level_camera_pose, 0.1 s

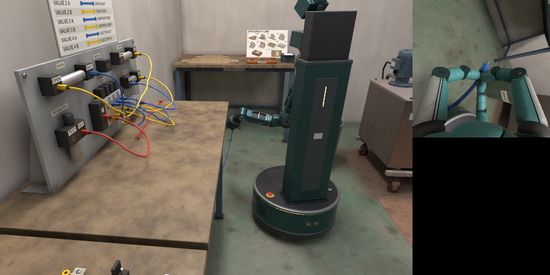R 175 748 1844, 10 50 86, 89 -43 15, 3, tips 0 -12 137, 6 3 134, -9 5 137. Base. Camera 1290, -1 42 91, 100 2 0
R544687711510550586589457515003t500500500i500500500m500500500 B500500500

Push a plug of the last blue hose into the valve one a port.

R544682711510550586589457515000t500503497i498498499m506496496
